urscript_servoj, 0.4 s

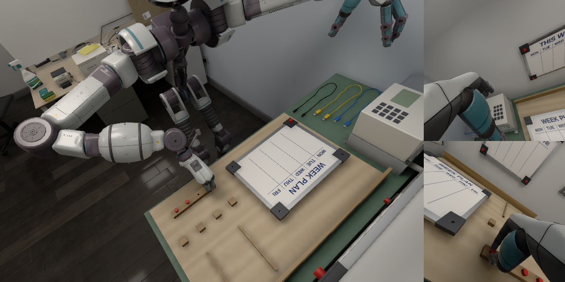R joints 112 74 -114 137 31 -62 81, 541 -276 48, 0 0 -100, 100 0 0, 0, tips 21 44 152, 24 74 154, 9 54 84. L joints 126 49 -66 104 70 -105 62, 720 244 520, 0 0 -100, -97 -26 0, 119, tips 22 14 152, 30 -130 154, 6 -130 154. Torso joints 470. Base. Camera 1022 -424 891, -59 27 -76, 59 79 -18
servoj([1.9517, 1.2993, -1.9932, 2.3871, 0.5492, -1.0791, 1.4123]) # right
rq_move(255) # right
set_thumb([0.021, 0.044, 0.152]) # right
set_index([0.024, 0.074, 0.154]) # right
set_middle([0.009, 0.054, 0.084]) # right
servoj([2.1942, 0.8594, -1.1513, 1.8224, 1.2236, -1.8376, 1.0776]) # left
rq_move(0) # left
set_thumb([0.022, 0.014, 0.152]) # left
set_index([0.030, -0.130, 0.154]) # left
set_middle([0.006, -0.130, 0.154]) # left
set_torso([0.470])
set_base([0.000, 0.000, 0.0000])

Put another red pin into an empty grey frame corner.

servoj([1.9880, 1.3195, -1.9578, 2.4125, 0.6209, -1.1075, 1.3700]) # right
set_thumb([0.023, 0.061, 0.146]) # right
set_index([0.027, 0.055, 0.147]) # right
set_middle([0.009, 0.055, 0.080]) # right
set_base([0.000, 0.000, 0.0002])
